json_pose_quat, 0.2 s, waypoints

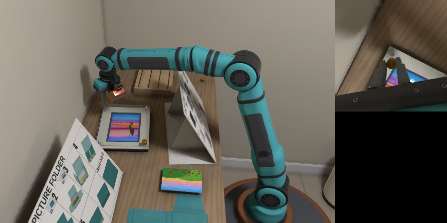R 770 389 91, 17 0 -99, 1 -100 0, 21. Base. Camera -342 1015 1001, 59 -53 -61, -65 -76 4
{"arm": {"position": [0.770, 0.389, 0.091], "rotation": [0.001, -0.996, -0.003, -0.085], "gripper": 0.021}, "base": [0.000, 0.000, 0.000]}

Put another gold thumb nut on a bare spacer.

{"arm": {"position": [0.781, 0.387, 0.077], "rotation": [0.002, -0.997, 0.004, -0.083], "gripper": 0.000}}
